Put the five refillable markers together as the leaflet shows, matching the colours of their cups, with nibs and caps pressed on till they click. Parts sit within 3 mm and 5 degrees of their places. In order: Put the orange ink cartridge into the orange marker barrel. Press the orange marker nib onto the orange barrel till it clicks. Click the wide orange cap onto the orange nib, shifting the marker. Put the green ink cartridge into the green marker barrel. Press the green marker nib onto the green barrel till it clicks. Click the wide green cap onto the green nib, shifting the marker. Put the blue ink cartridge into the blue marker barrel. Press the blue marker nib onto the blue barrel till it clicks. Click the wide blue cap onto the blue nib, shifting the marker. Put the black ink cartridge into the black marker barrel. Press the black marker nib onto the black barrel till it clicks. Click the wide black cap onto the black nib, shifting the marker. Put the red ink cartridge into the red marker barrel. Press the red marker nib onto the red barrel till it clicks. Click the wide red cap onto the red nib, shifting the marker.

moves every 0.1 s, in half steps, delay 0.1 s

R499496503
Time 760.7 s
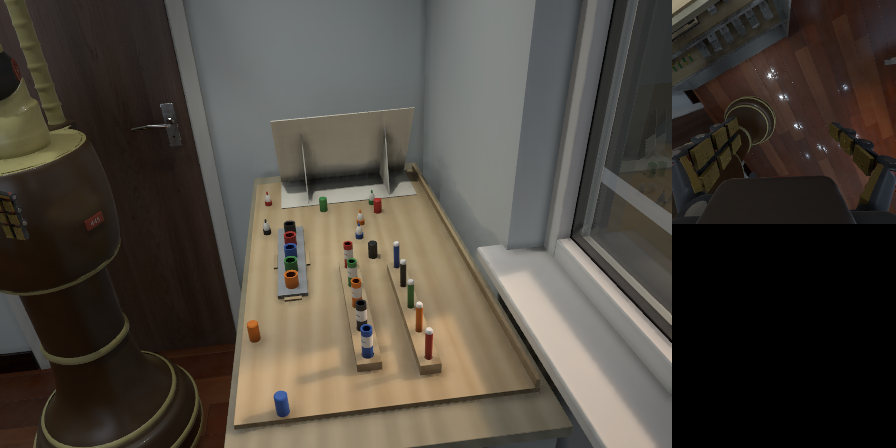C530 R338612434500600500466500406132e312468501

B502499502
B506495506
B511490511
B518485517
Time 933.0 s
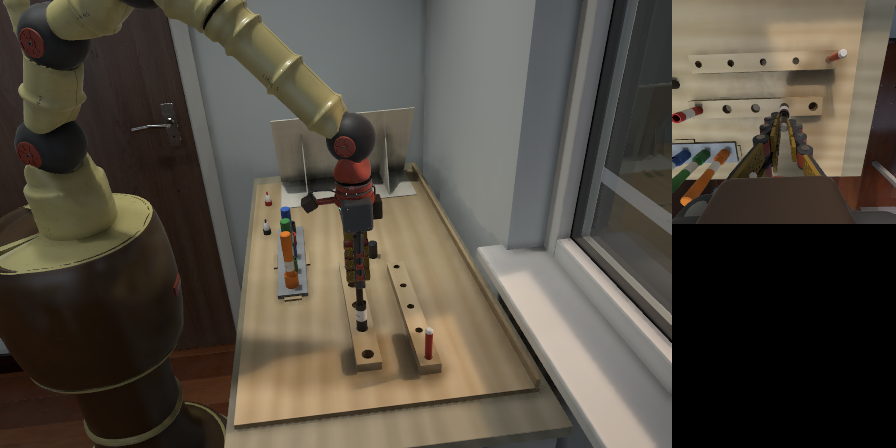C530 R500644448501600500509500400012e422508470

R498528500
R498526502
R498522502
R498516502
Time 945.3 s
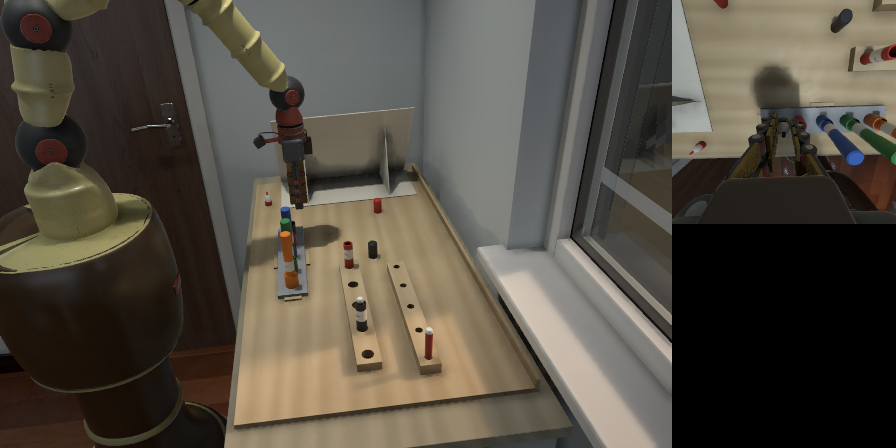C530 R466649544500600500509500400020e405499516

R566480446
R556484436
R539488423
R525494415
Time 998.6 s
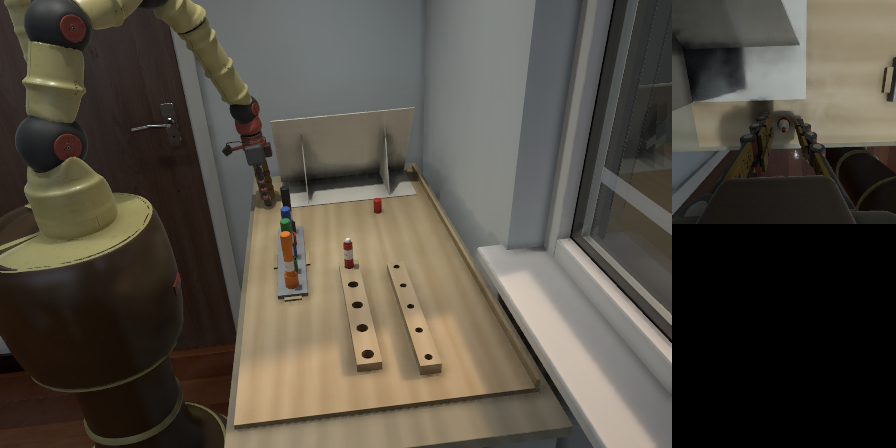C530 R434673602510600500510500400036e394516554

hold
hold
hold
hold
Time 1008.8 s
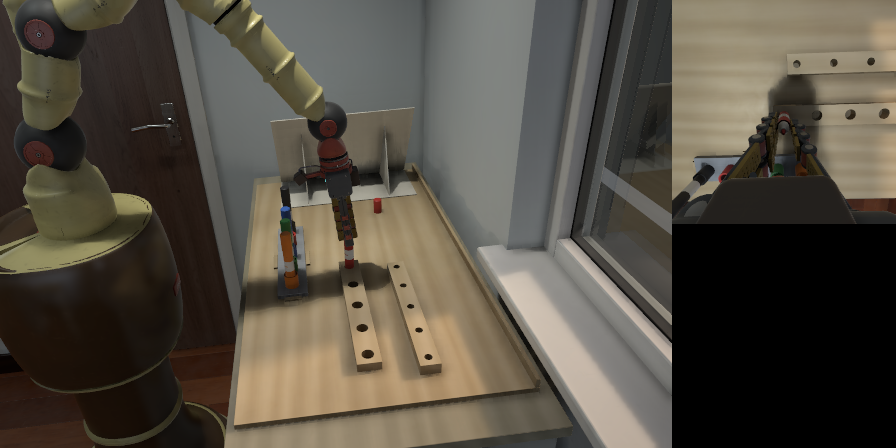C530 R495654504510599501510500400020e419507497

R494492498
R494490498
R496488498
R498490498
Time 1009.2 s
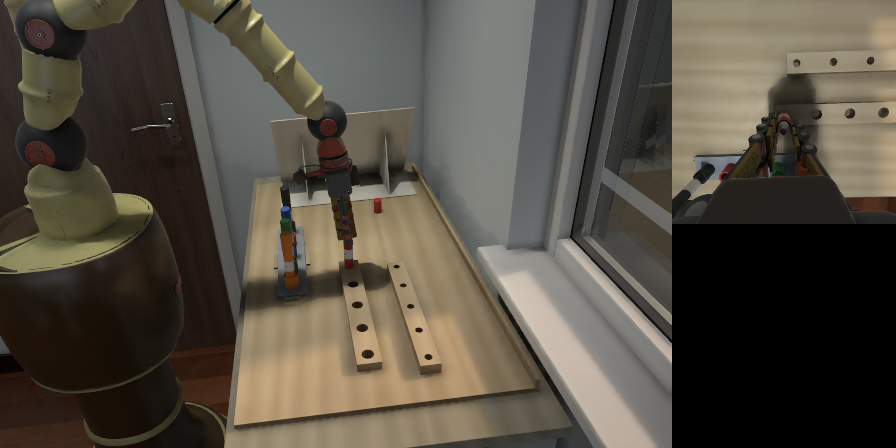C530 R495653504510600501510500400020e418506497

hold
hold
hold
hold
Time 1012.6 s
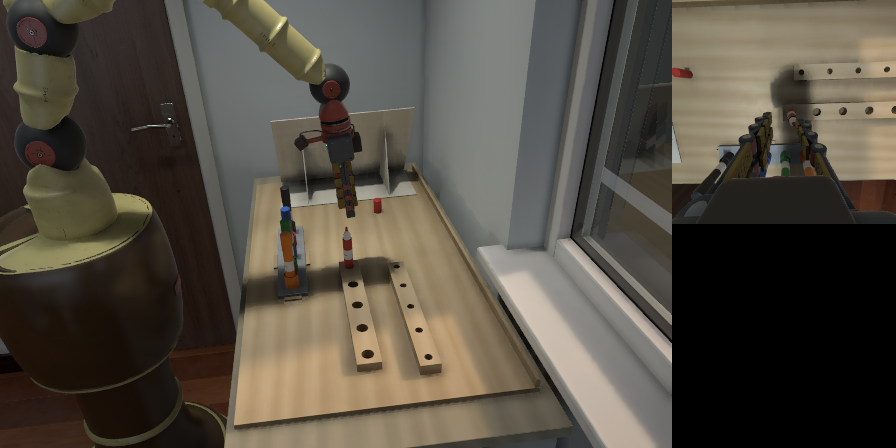C530 R497636511509600501510500400038e412499499

R523510583
R523510583500500502500
R521510581
R521514581
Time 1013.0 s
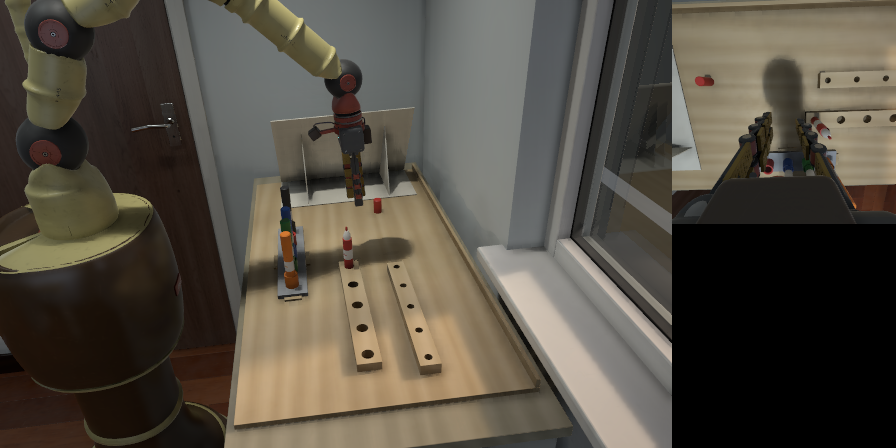C530 R503639529506600500509499400038e418504507

R523518579502500502500
R523522579
R523524579
R521526579502500500500
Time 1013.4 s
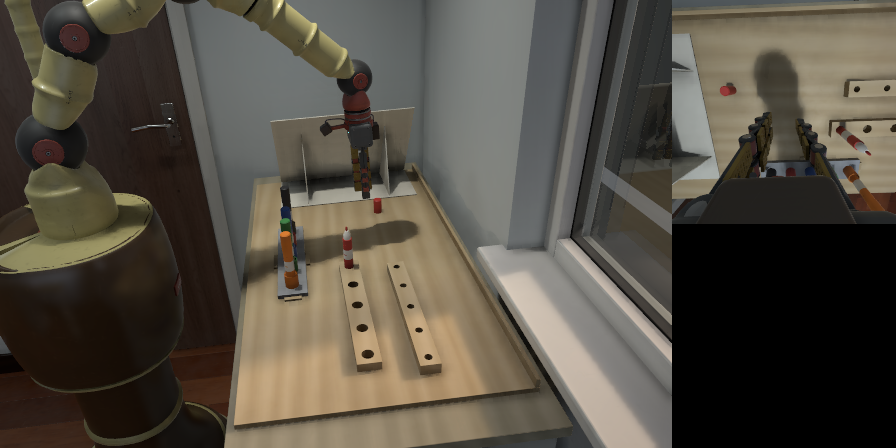C530 R508644546504600500509499400038e424511516

R521526579
R521526579500500502500
R521526579
R523528575
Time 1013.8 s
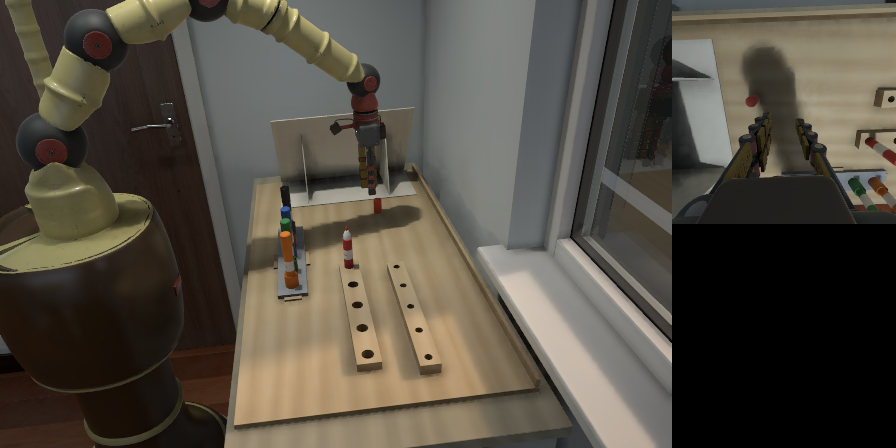C530 R513650563503600499509499400038e430521526

R519534569502500500500
R514544555
R509556538502500500500
R505556520502500500500
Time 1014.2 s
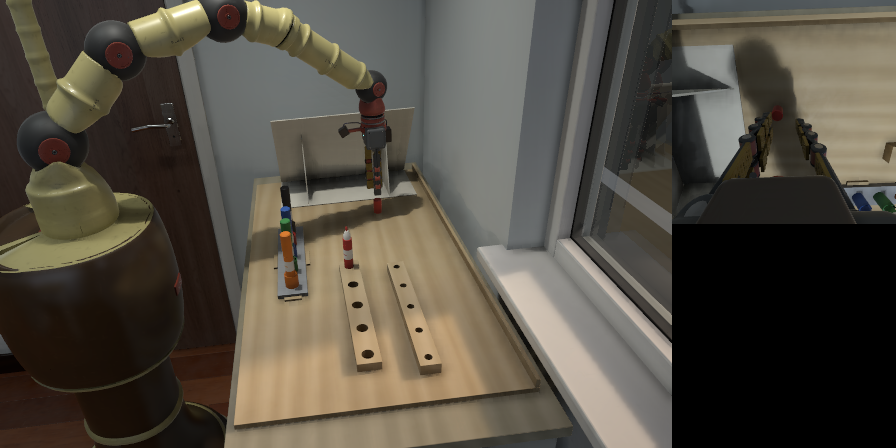C530 R517659577502600499509499400038e435533535

R502550510502500500500
R498540502
R496532498
R498522498
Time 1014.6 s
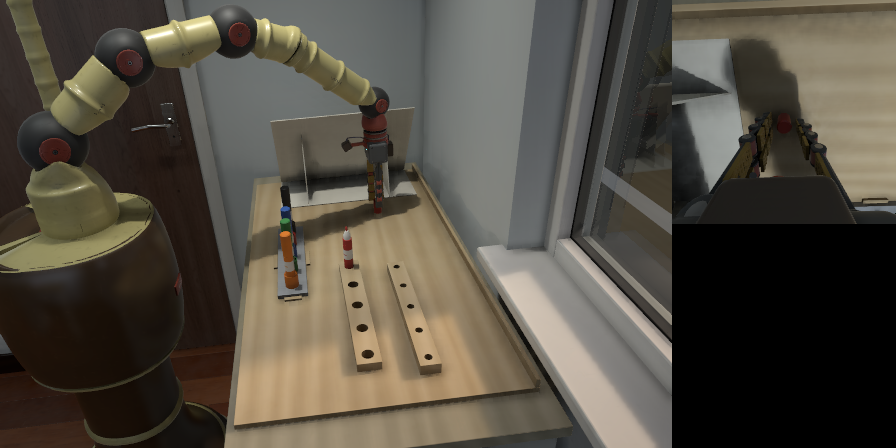C530 R518669579501600500509500400038e438542538

R498514498500500500500
R500504498
hold
hold
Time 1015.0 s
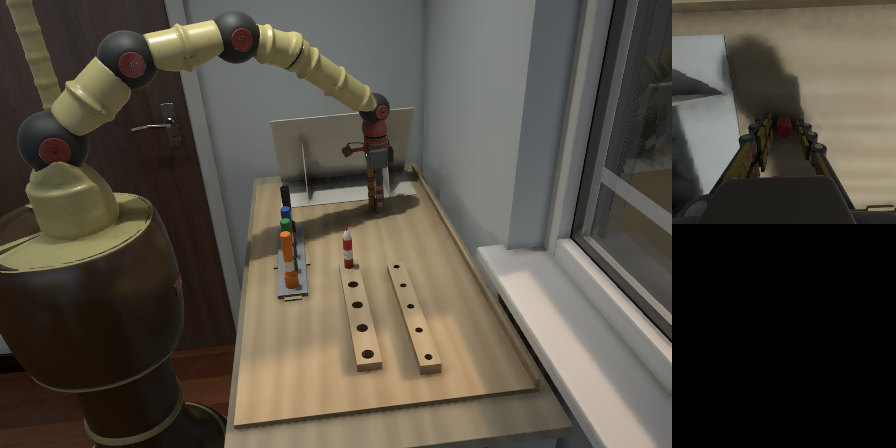C530 R518673579501600499509499400038e439545538

R496496498
hold
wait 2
R498496496500500500476
hold
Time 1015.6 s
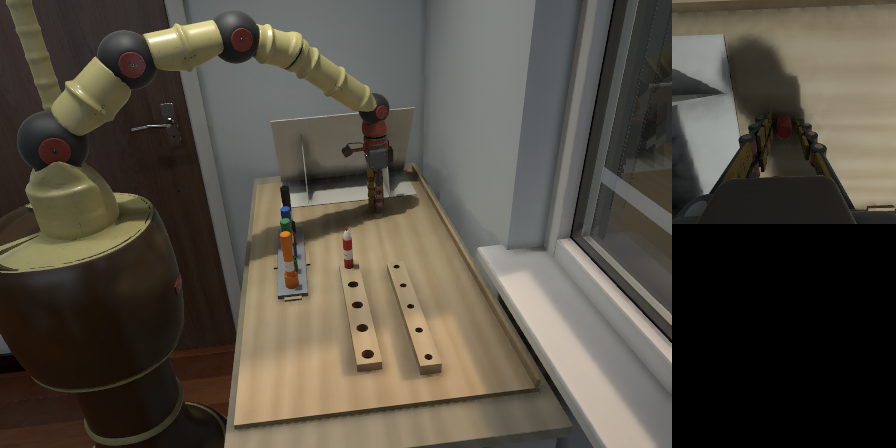C530 R518673579501600500509499400038e439545538

hold
R496496498
hold
hold
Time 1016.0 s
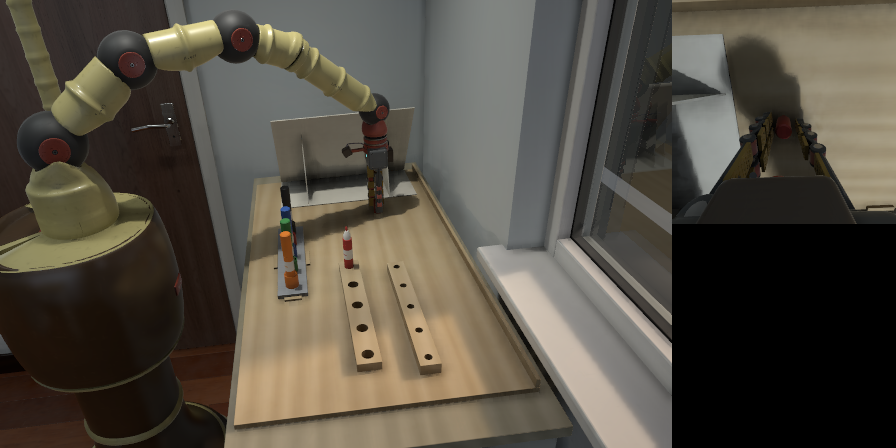C530 R517673579501600499509499400034e439545538

hold
hold
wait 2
R498496498502500500490
hold
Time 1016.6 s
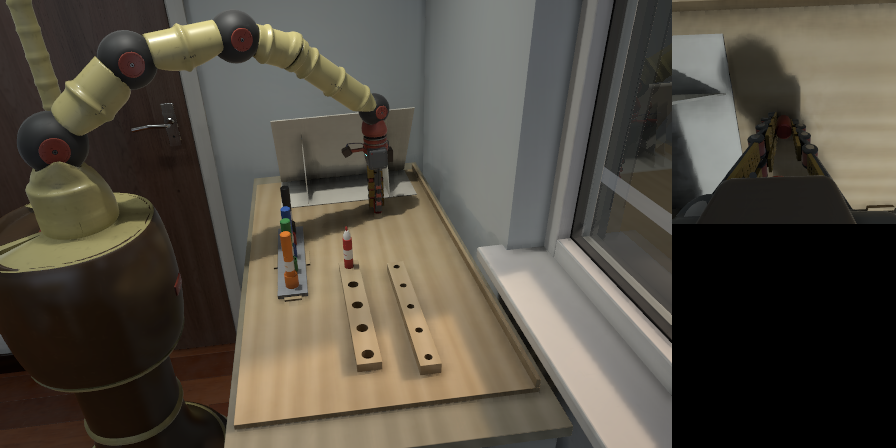C530 R517673579501600499509499400022e439545538

hold
hold
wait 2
R498488498
R498480498
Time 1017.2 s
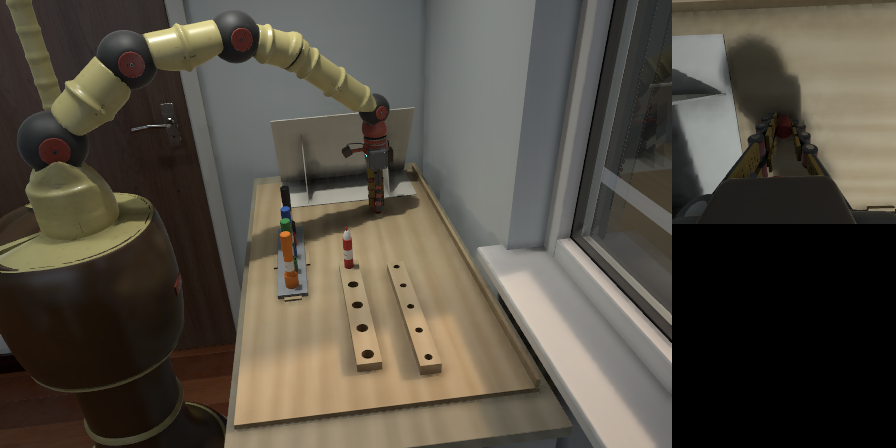C530 R517673579501600500509500400021e439545538

R498468498
R496458498
R496446496
R494438490
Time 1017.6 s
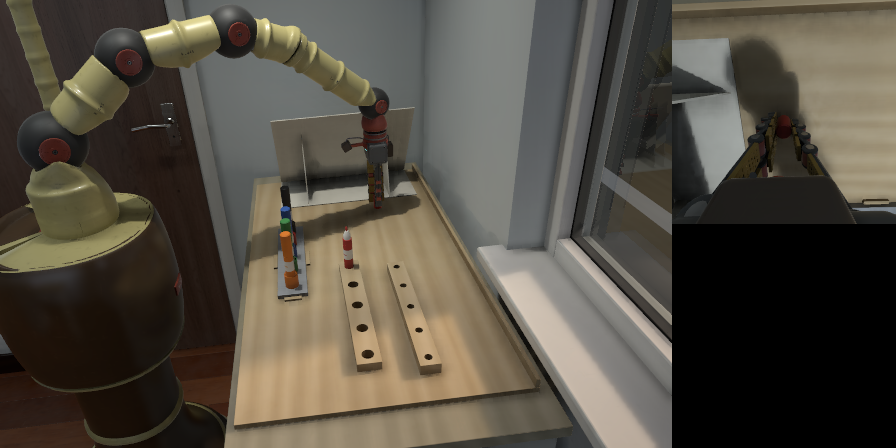C530 R517668579501600500509500400021e438541537

R491434470
R484438447
R478444433
R477450425
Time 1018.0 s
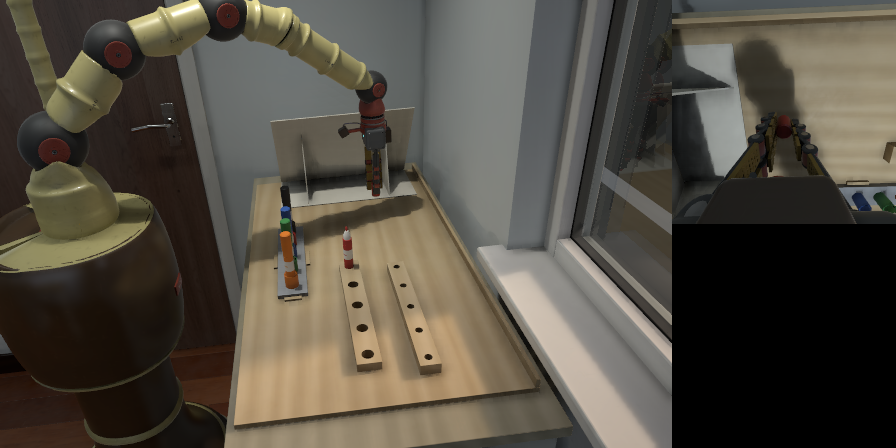C530 R516656574501600500509500400021e434530533

R475456425
R477456425
R477456427
R475458425
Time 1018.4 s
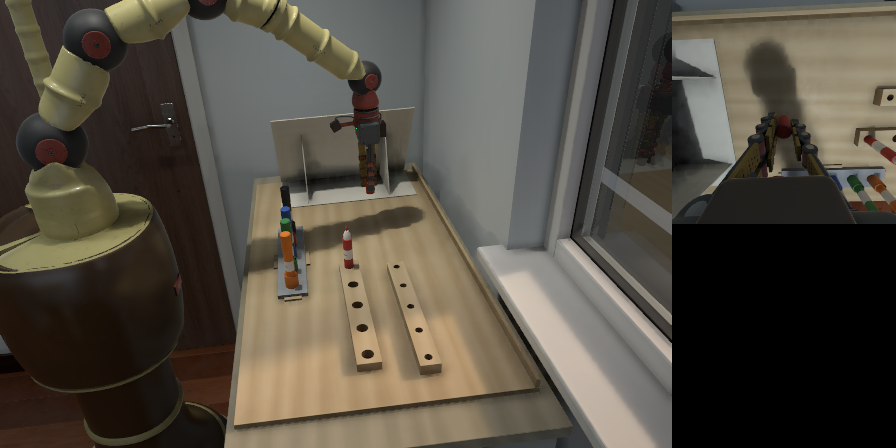C530 R511646559502600501509501400021e429519524

R473462423
R473466421
R473478417
R475486417
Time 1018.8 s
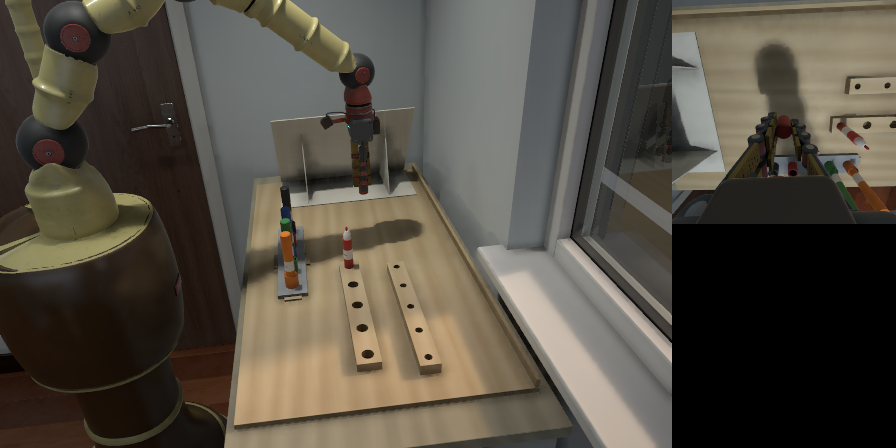C530 R506639543502600501509501400021e423509515

R475490415
R475490413
R473490413
R473490417
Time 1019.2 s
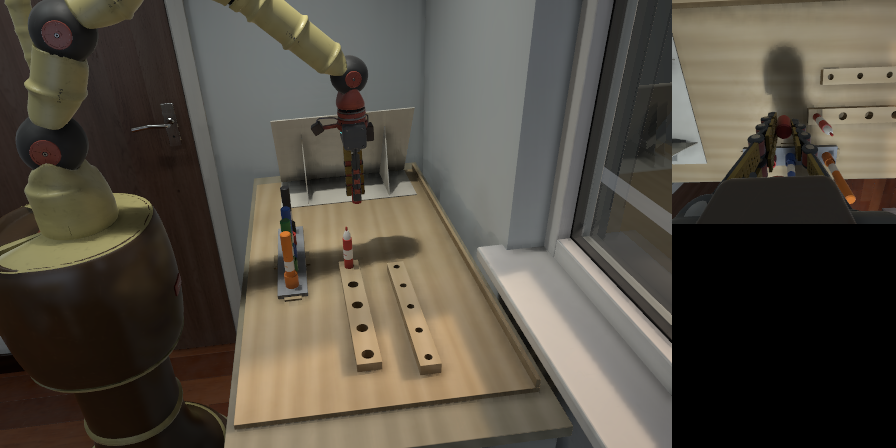C530 R501637526501600501509501400021e419504507

R477492425498500500500
R480496435
R484502447
R486508459
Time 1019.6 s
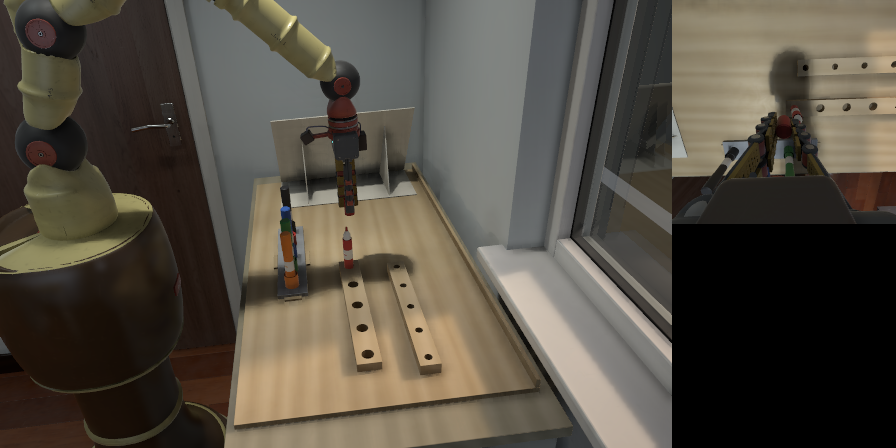C530 R496636510501600500509500400021e415501499

R489512474
R495510484
R496504492
hold
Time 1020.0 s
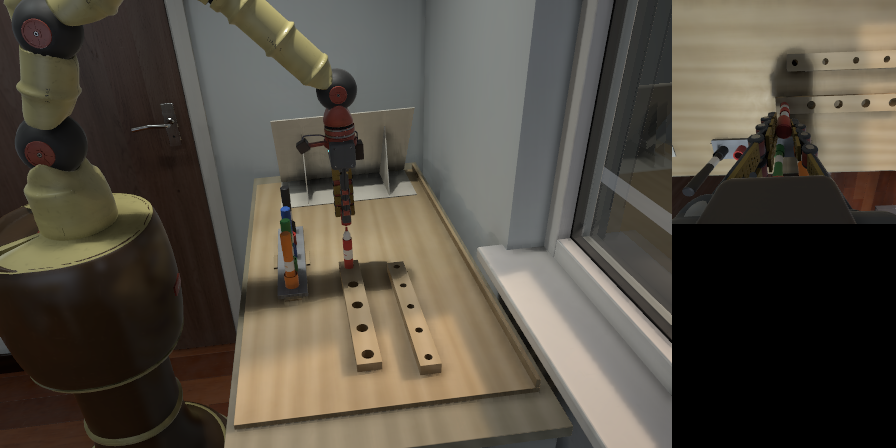C530 R495638504501600500509500400021e415501497

hold
hold
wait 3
R498502498
R498506498
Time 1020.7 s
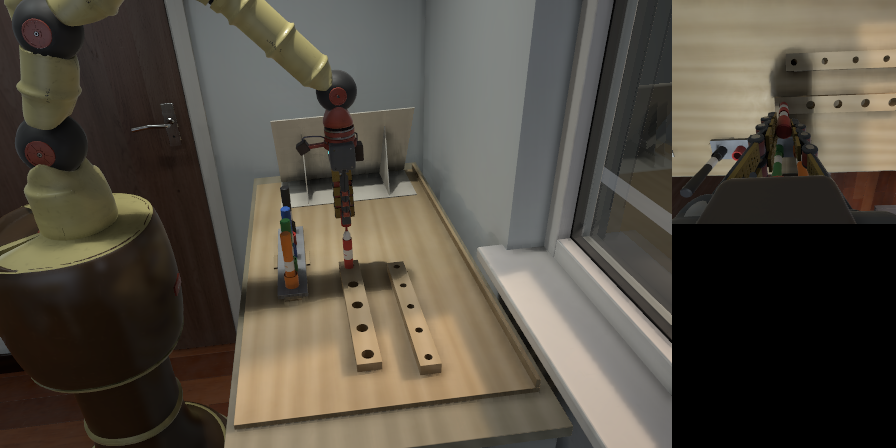C530 R495639504501600500509500400021e415501497

R498512498
R498514498
R498514498
R498514498
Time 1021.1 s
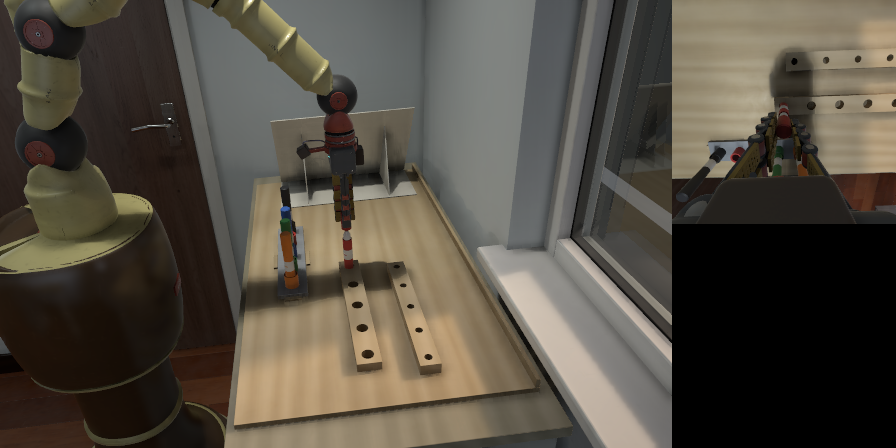C530 R495642504501600500509500400021e417502497

R498514498
R498512498
R498508498
R498506498
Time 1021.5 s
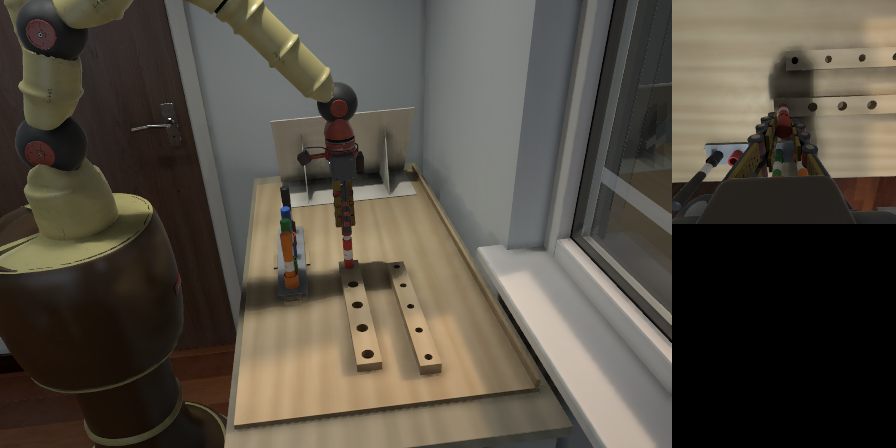C530 R495645504501600500509500400021e418504497

hold
hold
hold
hold
hold
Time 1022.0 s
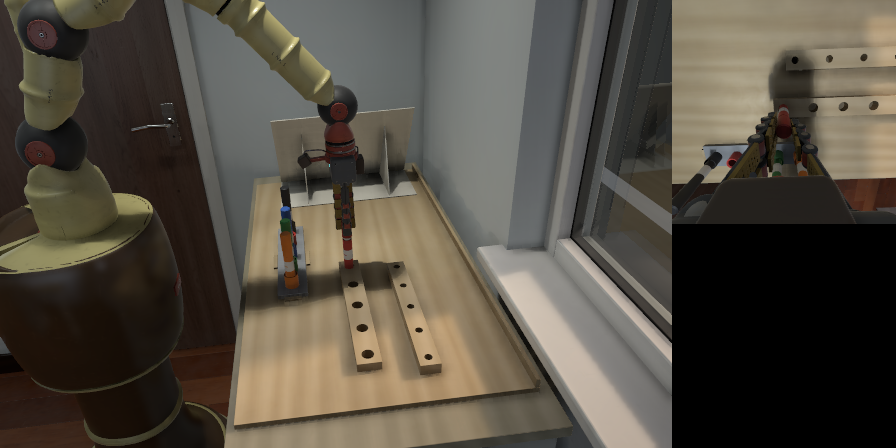C530 R495646504501600500509500400021e419504497

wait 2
R498498500
R498500500
R498502500
R498504498
R498504498
R498504498
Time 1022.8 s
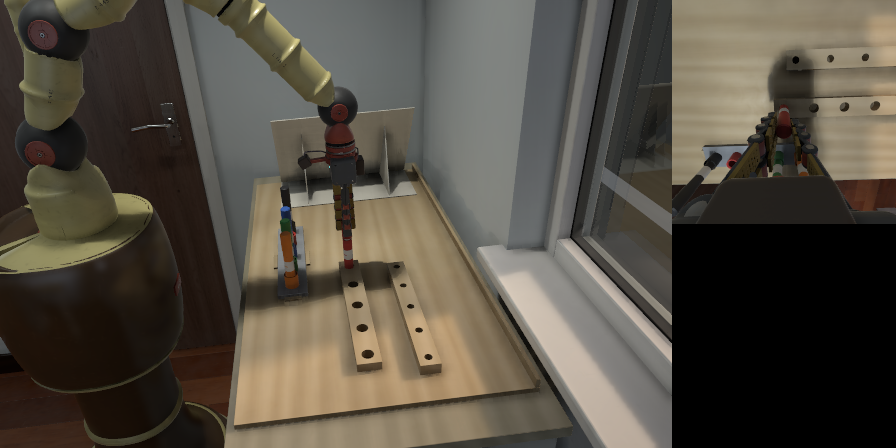C530 R495647504501600500509500400021e419505497

R498504498
R496508498
R498510500
R496512500
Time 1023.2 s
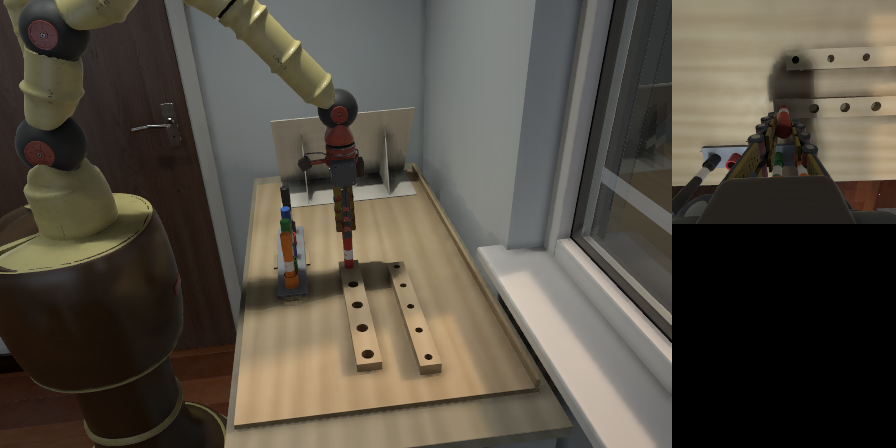C530 R495648504501600500509500400021e420505497

R496512498
hold
hold
hold
hold
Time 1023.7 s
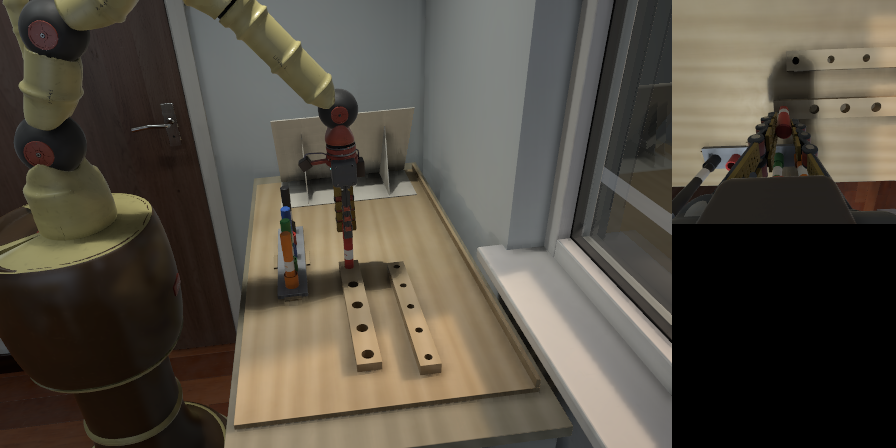C530 R495648504501600500509500400021e420506497

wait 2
R494508498
R494502498
R494498498
R494492498
R494488498
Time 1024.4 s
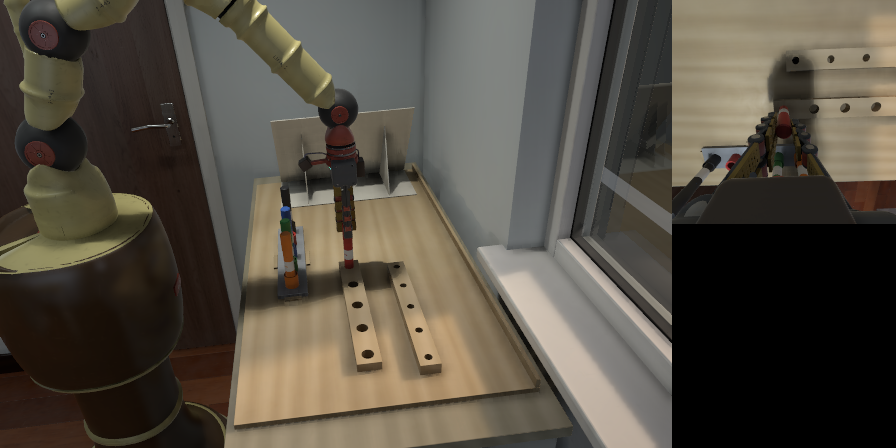C530 R495648504501600500509500400021e420506497

R496484500
hold
hold
hold
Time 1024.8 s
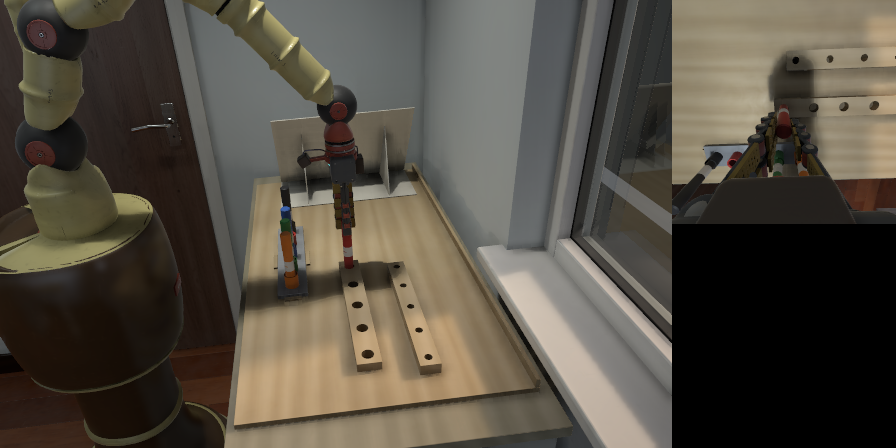C530 R494646504501600500509500400021e418504497

hold
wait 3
R498490498
R498482498
R498468498
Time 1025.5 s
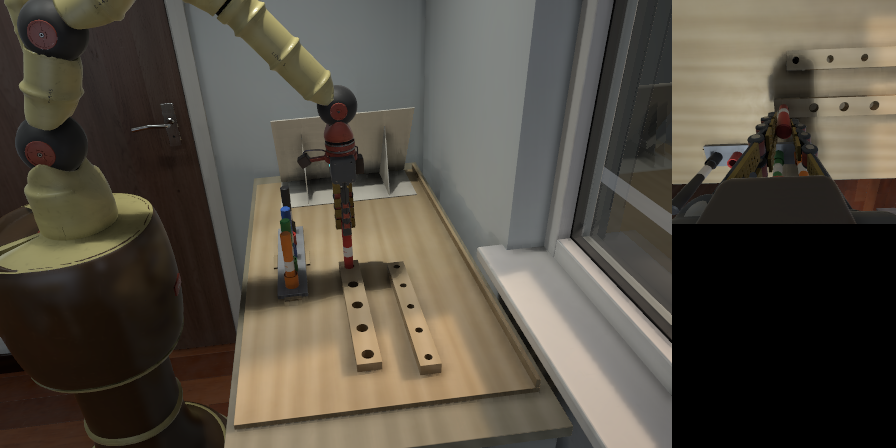C530 R495646504501600500509500400021e418504497

R496460498
R492450506
R485448515
R475460535
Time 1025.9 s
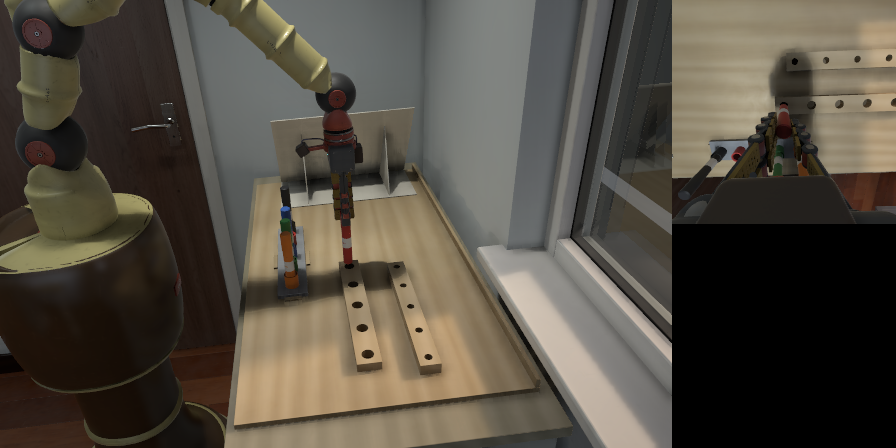C530 R494639504501600500509500400021e415500497

R464476551
R458490560
R458494562
R458496562
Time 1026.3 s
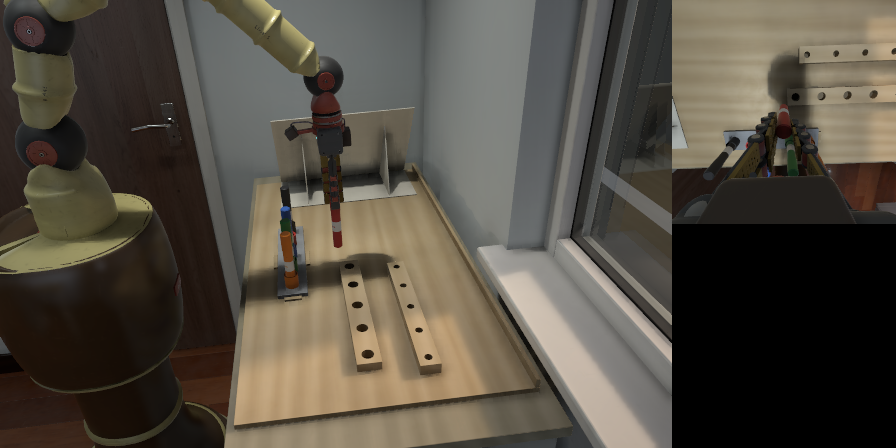C530 R488633514502600499509499400021e408496501

R458494560
R456494558
R454494556
R444496546
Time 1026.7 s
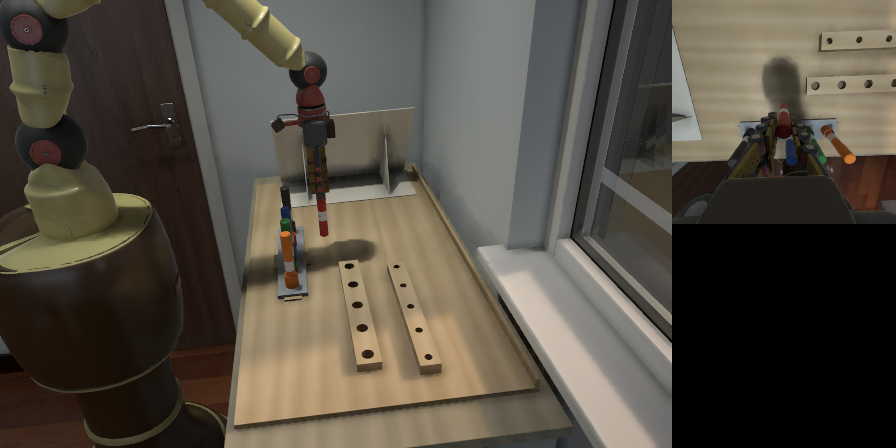C530 R479633527501600499509499400021e403494506

R437496532
R433498516
R436500504
R444504500
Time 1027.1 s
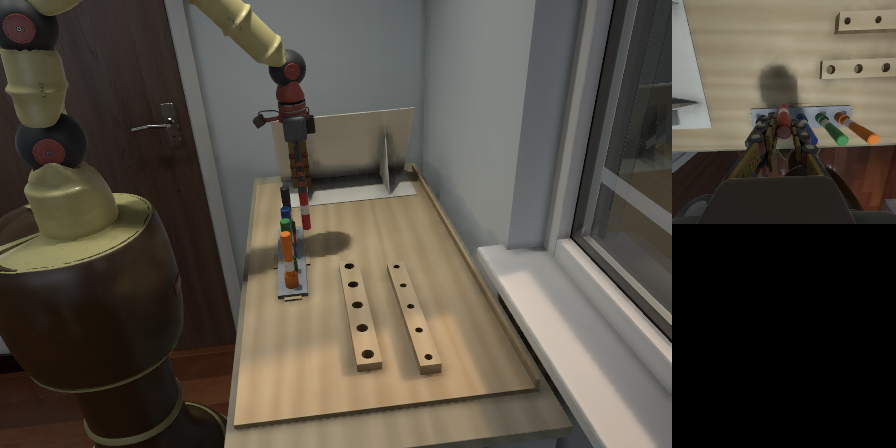C530 R467633535502600500509499400021e395491509

R458508498
R472508499
R480506499500500502500
hold
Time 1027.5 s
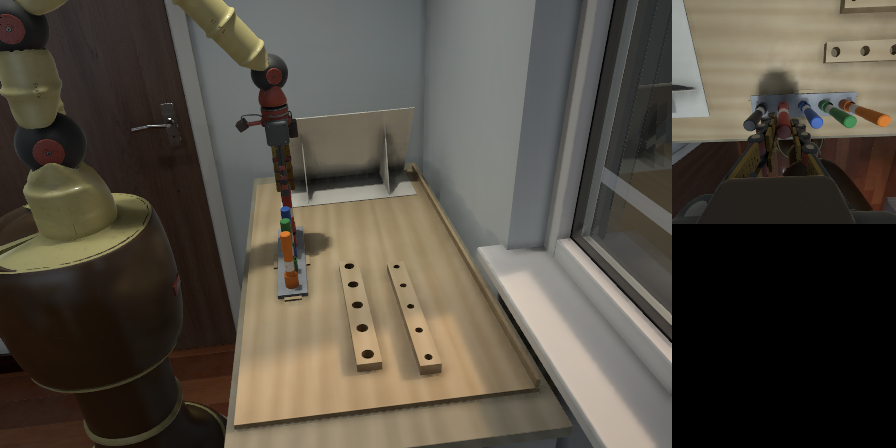C530 R458635535501600500509500400021e391489508

R496498498
hold
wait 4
R498500498
R500502498
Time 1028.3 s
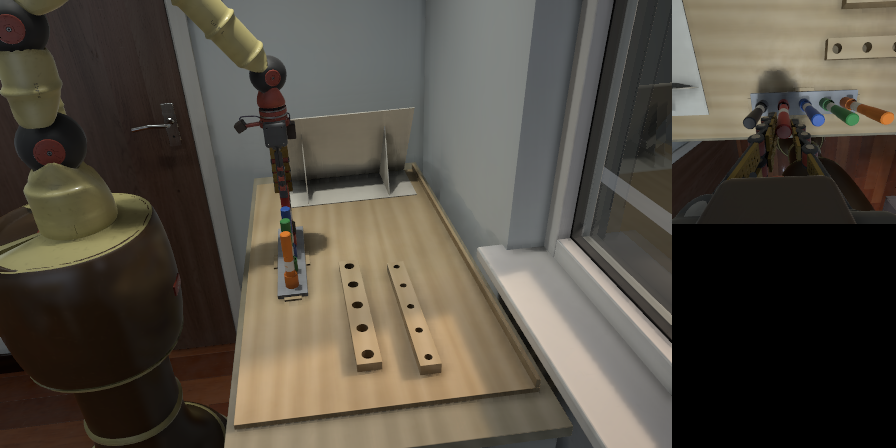C530 R457636535501600500509500400021e391489508

R500504498
R500504498
R498508498
R498510498
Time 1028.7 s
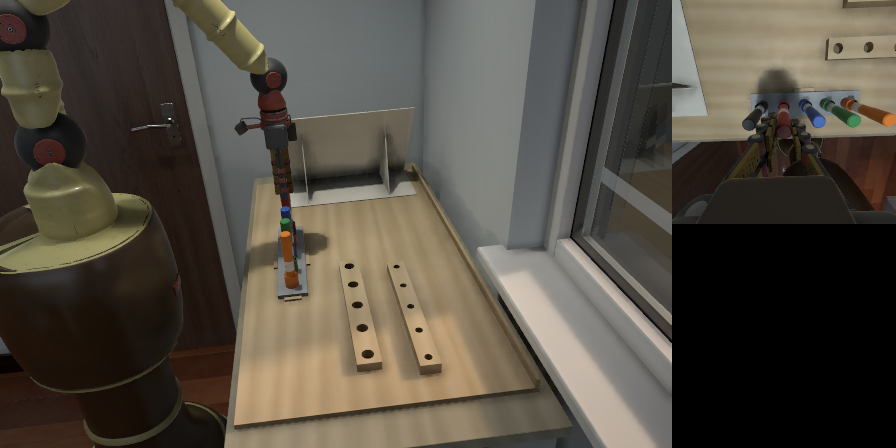C530 R457637535501600500509500400021e392490509

R498512498
R498514498
R498516498
R498514498
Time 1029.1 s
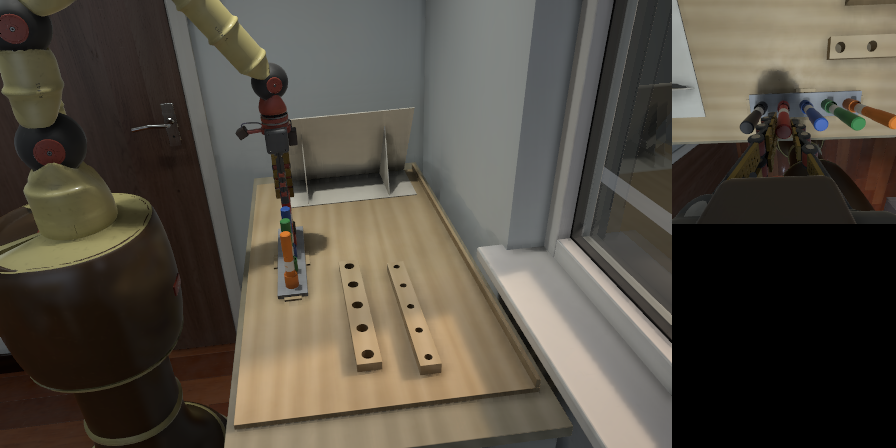C530 R457641536501600500509500400021e395492510

R498512498
R496510498
R496508498
R498506498
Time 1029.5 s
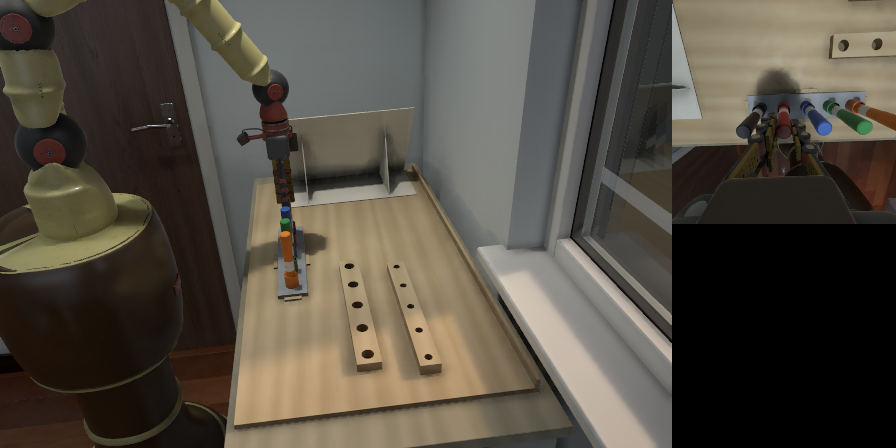C530 R457644536501600500509500400021e396493510

R500504498
hold
R498498498
hold
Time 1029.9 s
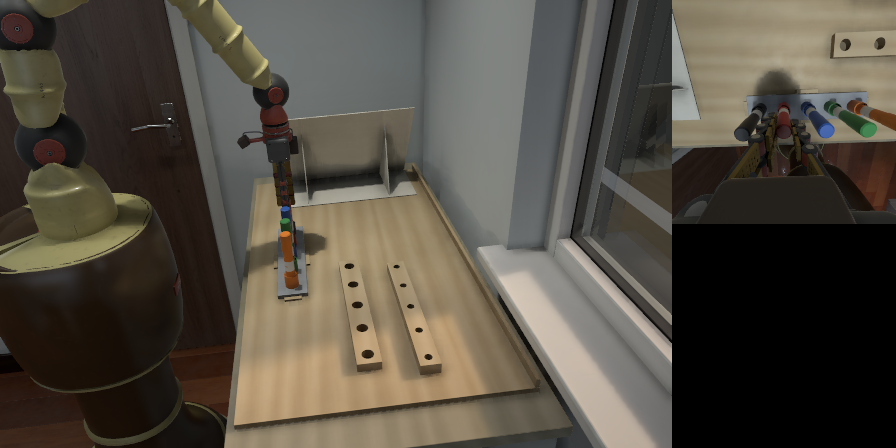C530 R457645536501600500509500400021e397494511

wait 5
R498498498500500500514
R498498498500500500513
hold
hold
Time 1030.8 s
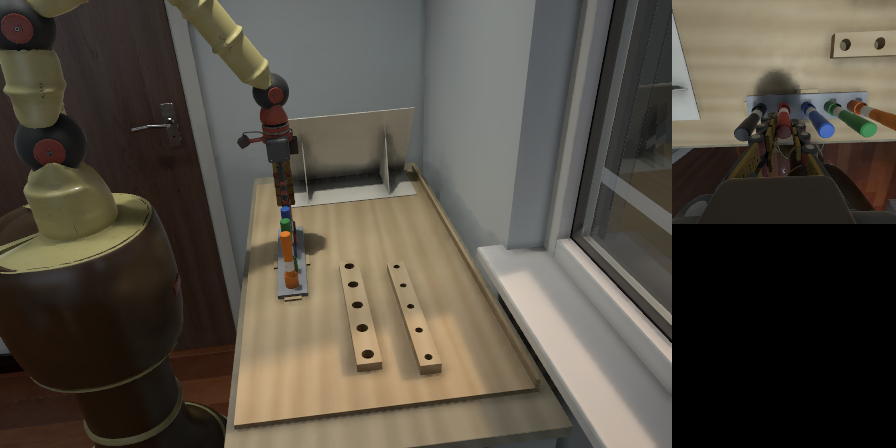C530 R457645536501600500509500400021e397494511

hold
hold
hold
hold
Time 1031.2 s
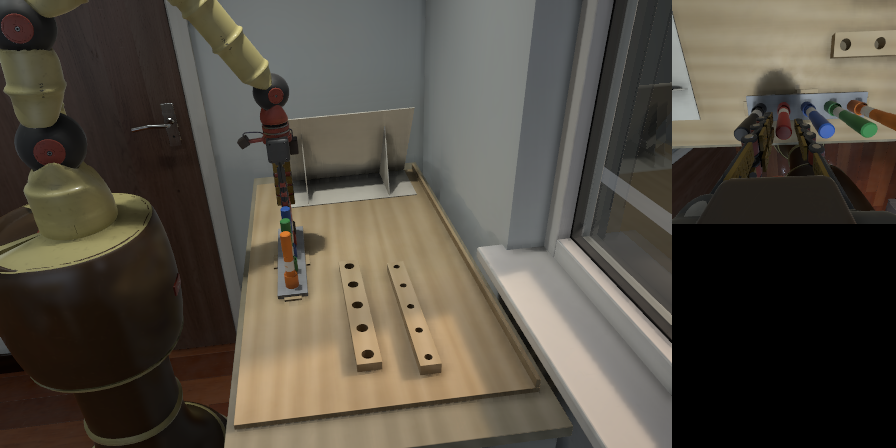C530 R457645536501600500509500400035e397494511

hold
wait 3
R498490498
R496482498
R496470498
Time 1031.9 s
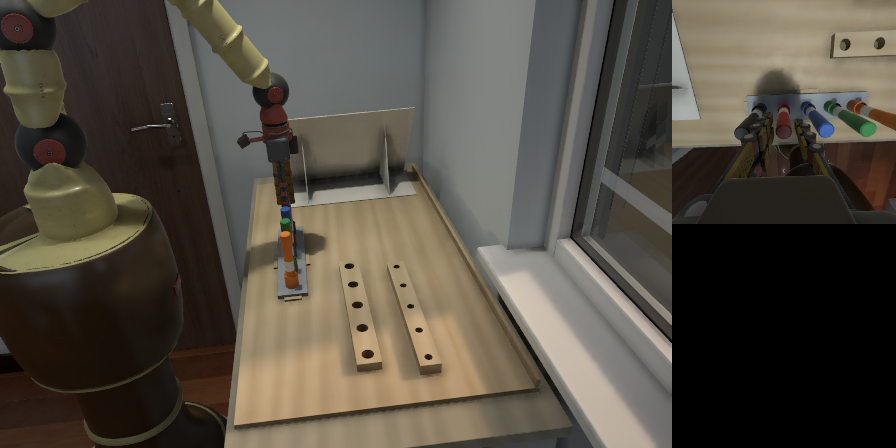C530 R457644536501600500509500400035e397494511

R498462498
R500450498
R496444496500500500540
R482440487500500500540
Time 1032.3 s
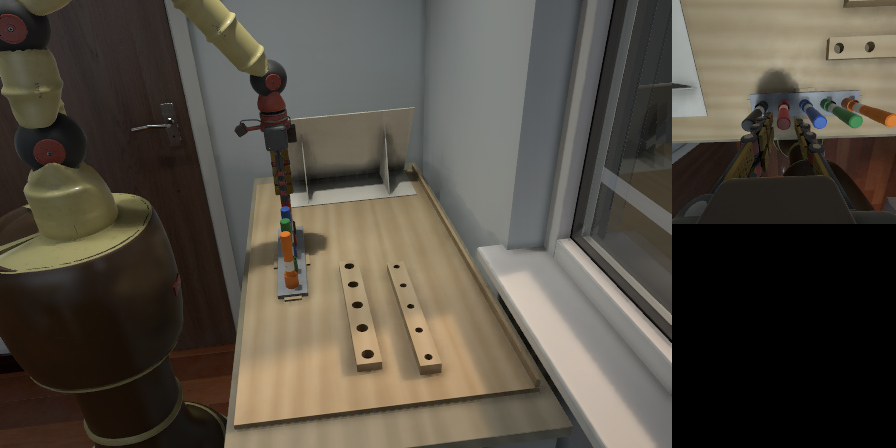C530 R457636536501600500509500400035e392490509

R465444477500500500540
R445462464500500500540
R434480457500500500540
R430492455500500502540
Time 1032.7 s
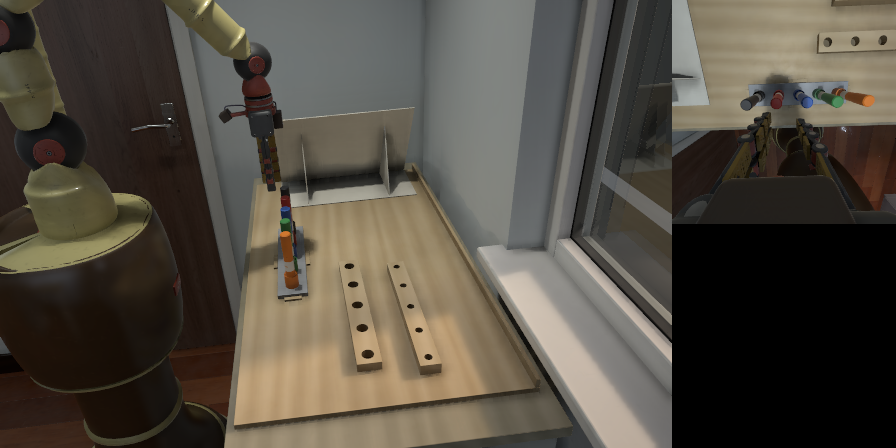C530 R449627530502600500509500400044e381484504

R434496457500500502540
R439496460500500502540
R447496464500500502540
R457496470498500500540
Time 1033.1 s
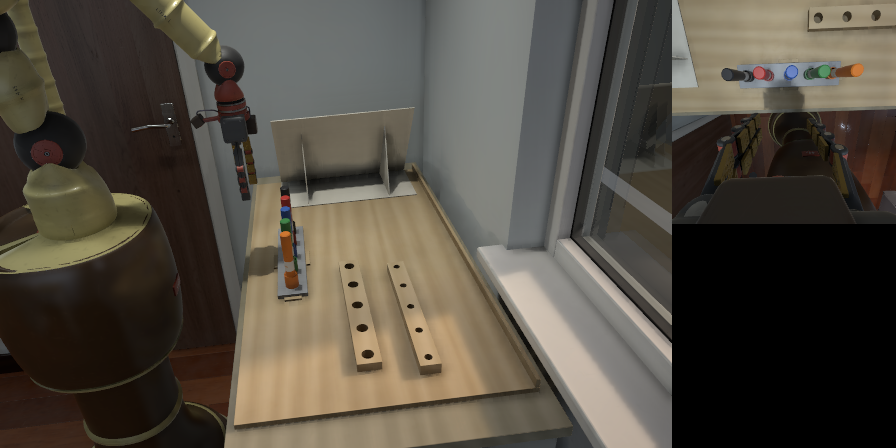C530 R435626522501600501509500400079e369481498

R465496477498500500540
R475494483500500500540
R482494487500500502500
R490496494
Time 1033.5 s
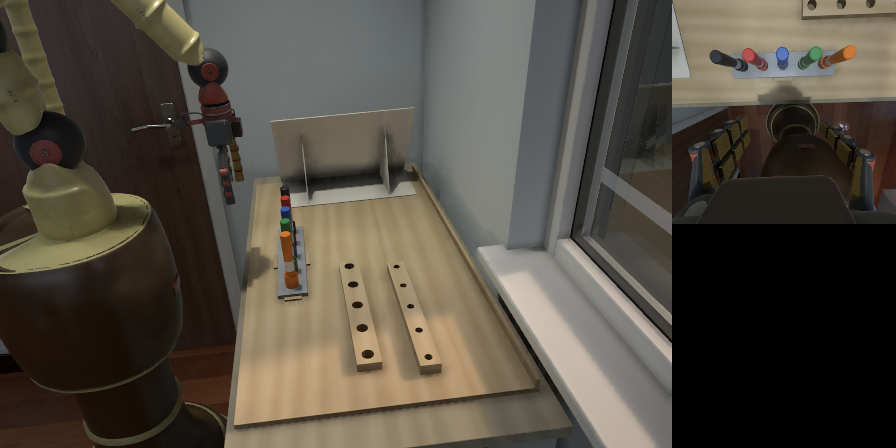C530 R429626518502600500509500400114e362480496

hold
R498498498
hold
hold
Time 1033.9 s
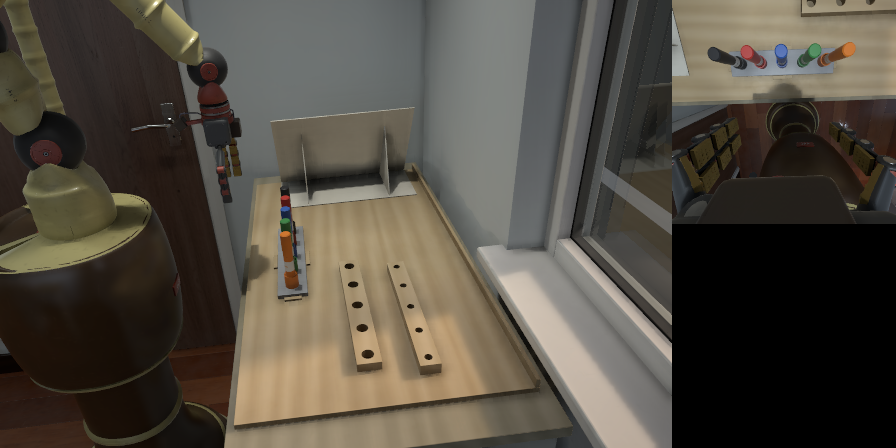C530 R428626518501600500509500400132e361480495

hold
hold
hold
hold
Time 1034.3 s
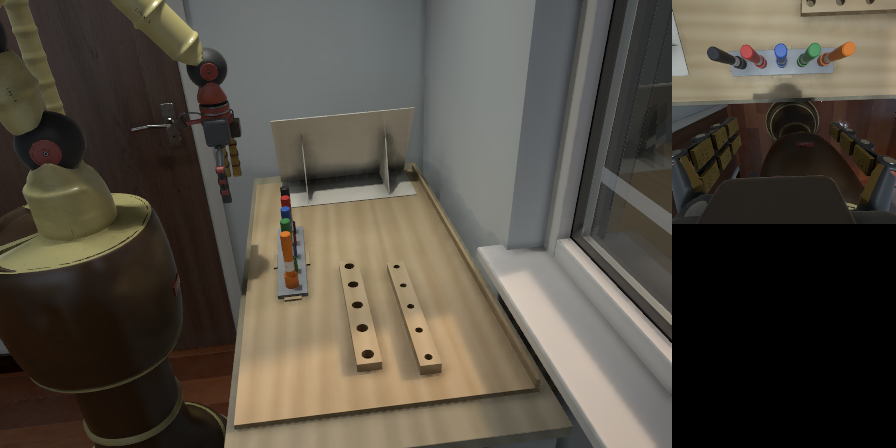C530 R428626518501600500509500400132e361480495

hold
hold
hold
hold
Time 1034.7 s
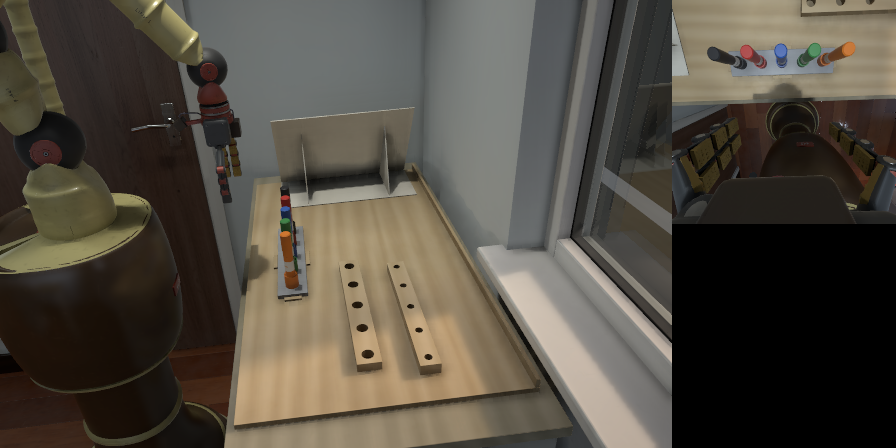C530 R428626518501600500509500400132e361480495

done
